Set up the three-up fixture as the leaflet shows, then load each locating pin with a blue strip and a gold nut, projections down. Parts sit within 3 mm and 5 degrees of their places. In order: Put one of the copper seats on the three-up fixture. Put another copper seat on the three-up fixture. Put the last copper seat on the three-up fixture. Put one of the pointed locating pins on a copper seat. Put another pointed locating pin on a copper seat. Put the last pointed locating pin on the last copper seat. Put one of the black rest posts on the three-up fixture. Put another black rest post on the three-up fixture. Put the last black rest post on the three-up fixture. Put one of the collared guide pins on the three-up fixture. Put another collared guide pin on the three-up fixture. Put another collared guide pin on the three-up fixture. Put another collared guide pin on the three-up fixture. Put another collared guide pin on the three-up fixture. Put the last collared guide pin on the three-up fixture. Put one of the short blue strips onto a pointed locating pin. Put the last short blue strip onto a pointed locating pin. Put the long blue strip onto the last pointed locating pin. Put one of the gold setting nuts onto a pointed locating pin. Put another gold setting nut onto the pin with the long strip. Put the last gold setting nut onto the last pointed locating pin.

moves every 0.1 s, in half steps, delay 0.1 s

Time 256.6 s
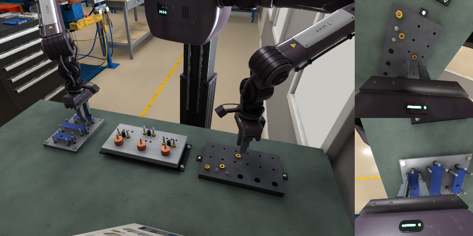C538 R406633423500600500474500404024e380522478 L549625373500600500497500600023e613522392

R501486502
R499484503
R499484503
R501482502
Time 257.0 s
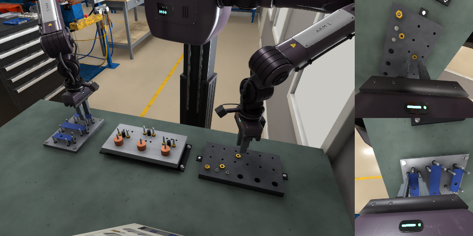C538 R406631423500600500474500403024e379521479 L549625373500600500497500600023e613522392

R501480502
R499478503
R501472502
R504468500
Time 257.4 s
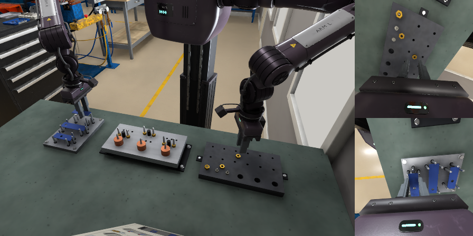C538 R406626423500600500474500404024e379519481 L549625373500600500497500600023e613522392

R510464497500496500500
R515464495500490500500
R526468489500486500500
R537476484500486500500
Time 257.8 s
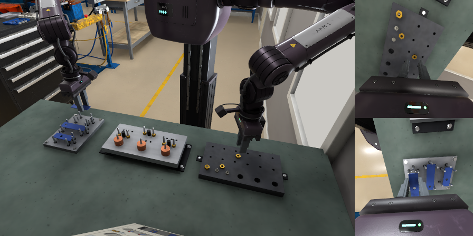C538 R408619422500600500477500403024e379517482 L549624373500600500497500600023e613522392

R546486479501482502500
R552492474500476500500
R557496471500472500500e516492438
R560498472500470500500
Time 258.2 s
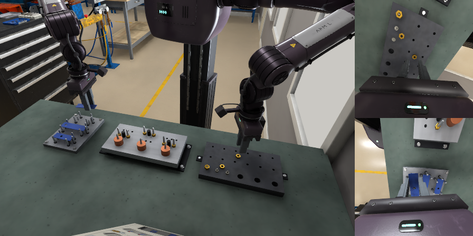C538 R417615417500600500492500400024e381515473 L549625373500600500497500600023e613522392

R558498473500466500500
R559498475499466498500
R557498476497466499500
R554500478498466501500
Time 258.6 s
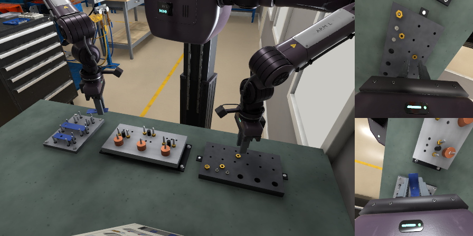C538 R431615410500600500517500401024e386514459 L550625373500600500497500600023e613522392

R551498477500466500500e533494445
R551496477499464498500
R551496477499464498500
R551498477500466500500
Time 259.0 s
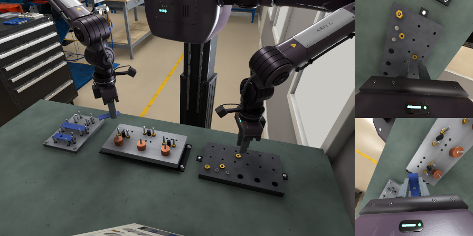C538 R442615404500600500543500410024e392514448 L550625373500600500497500600023e613522392

R551498477500466500500
R551498477500466500500
R551500477498466501500
R553500476497466499500e549494460
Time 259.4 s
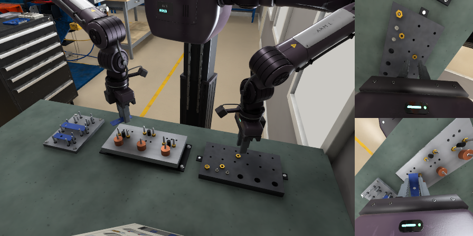C538 R454615398500600500566500425024e401514437 L550625373500600500497500600023e613522392

R556502474499466498500 Le498502496
R557500471500466500500
R559500470500466500500
R560500472500468500500
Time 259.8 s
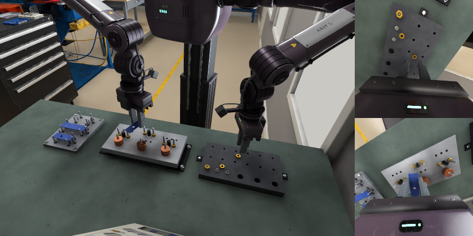C538 R467615391500600500583500445024e412512428 L550624373500600500497500600023e613522392

R560496472497472499500
R555496477497476499500
R548498480500480500500
R543500483500484500500
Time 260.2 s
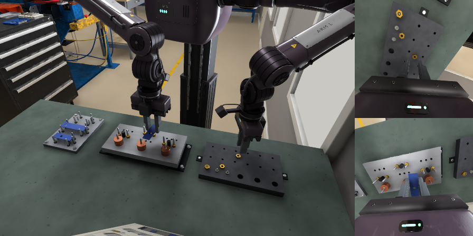C538 R480615384500600500594500465024e425513421 L550625373500600500497500600023e613522392

R535502485500490500500
R527504487499494498500
R518510491
R512516496
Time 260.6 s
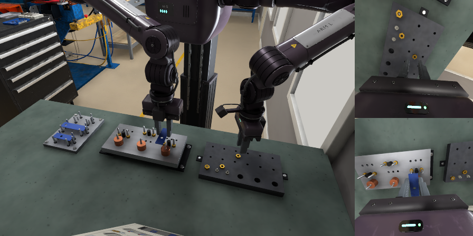C538 R488616380500600500596500473024e433514418 L550625373500600500497500600023e613522392

R504514500
R501508502
R501504502
hold
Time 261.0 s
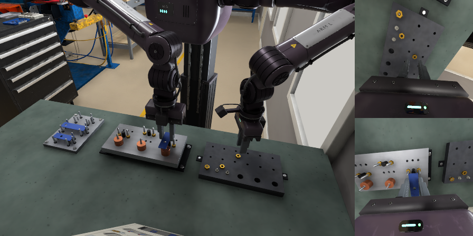C538 R490619379501600500596499474024e435516418 L550625373500600500497500600023e613522392

hold
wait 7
R498500505
R498502505
R498502505
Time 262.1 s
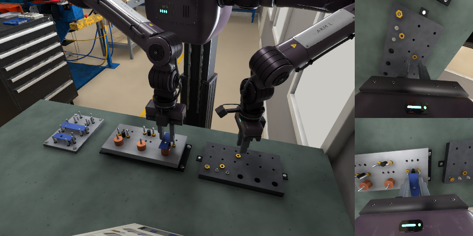C538 R490620379501600500596499474024e436516418 L550625373500600500497500600023e613522392

R500504504
R499506503
R499508503
R497508504
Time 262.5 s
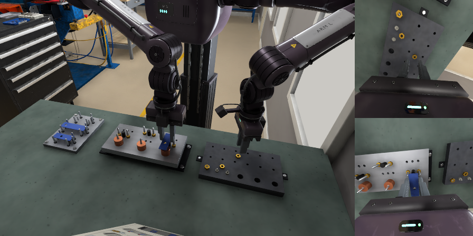C538 R490621379501600500596499474024e436517417 L550625373500600500497500600023e613522392

R497508504
R497508504
R500508504
R502506504
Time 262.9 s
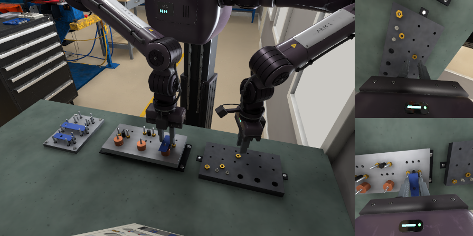C538 R490623379501600500596499474024e436518417 L550625373500600500497500600023e613522392

R501506502
R499506503
R499504503
hold
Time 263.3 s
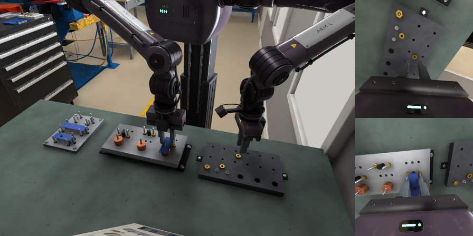C538 R490625379501600500596499474024e436520417 L550625373500600500497500600023e613522392

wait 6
R499500503
hold
R499500503
hold
R499500503
R497502504
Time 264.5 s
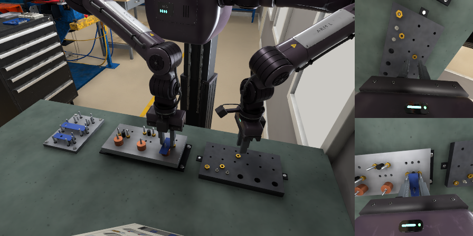C538 R490626379501600500596499474024e437520417 L550625373500600500497500600023e613522392

R497502504
R497502504
R499502503501500502500
R499502503
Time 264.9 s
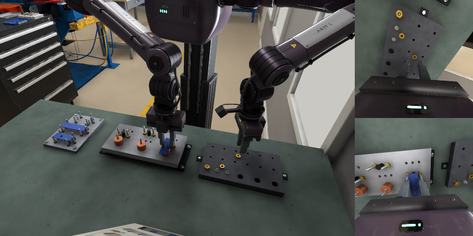C538 R490626379501600500596499474024e436520417 L550625373500600500497500600023e613522392

R499502503
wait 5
R499500503
hold
hold
R499500503499500498515
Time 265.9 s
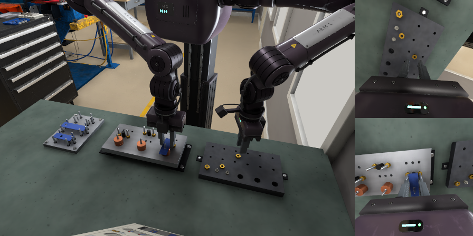C538 R490626379500600500596500474024e437520417 L550625373500600500497500600023e613522392

R499500503499500498510
R499500503500500500500
hold
hold
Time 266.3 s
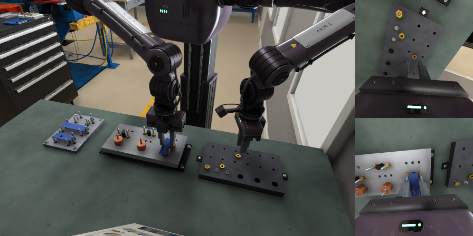C538 R490626379500600500596500474024e437520417 L550625373500600500497500600023e613522392

R499498503
hold
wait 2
R498494501
R500490500
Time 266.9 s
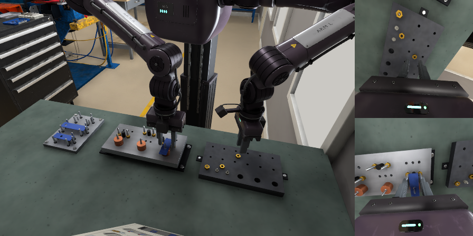C538 R490626379500600500596500474034e437520417 L550625373500600500497500600023e613522392

R500484500
R498480501
R496478502
R499478503
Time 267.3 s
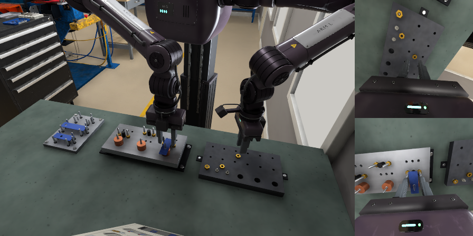C538 R490623379500600500596500474034e437519417 L550625373500600500497500600023e613522392

R499476503
R497474504
R494474505
R487478506500502500503
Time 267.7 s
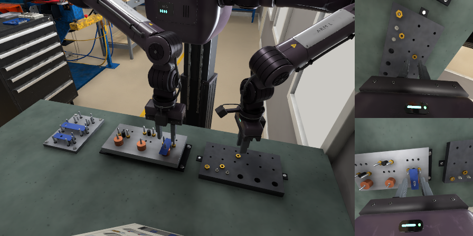C538 R490618379500600500596500474034e435516418 L550625373500600500497500600023e613522392

R479486506500506500500
R471492505500508500500
R463496507500510500500
R455500509500514500500
